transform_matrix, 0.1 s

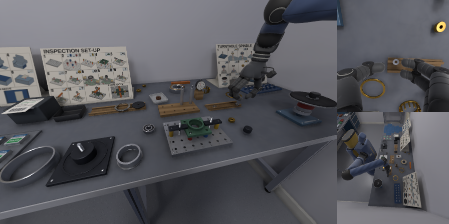R 636 -412 48, -1 5 -100, -17 98 6, 36, tips 0 -30 159, 15 29 160, -15 28 160. Base. Head -3 34. Camera 142 -10 316, 83 -4 -56, -5 -100 0
matrix: -0.986 -0.166 -0.013 0.636 -0.166 0.985 0.054 -0.412 0.004 0.055 -0.998 0.048; gripper: 0.036; thumb: 0.000 -0.030 0.159; index: 0.015 0.029 0.160; middle: -0.015 0.028 0.160
base: 0.000 0.000 0.000
head: -0.053 0.594

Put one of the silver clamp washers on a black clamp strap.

matrix: -0.986 -0.167 -0.009 0.636 -0.168 0.984 0.053 -0.411 0.000 0.054 -0.999 0.039; thumb: 0.000 -0.030 0.158; middle: -0.015 0.029 0.160
